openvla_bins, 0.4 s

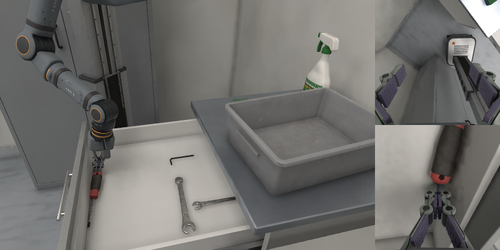R -311 150 909, -25 84 48, -89 -1 -46, 0. L 213 -562 1068, 0 84 55, -53 46 -71, 106. Camera 650, 0 -84 -55

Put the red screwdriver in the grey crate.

144 135 117 133 118 114 0 128 128 128 128 128 128 255
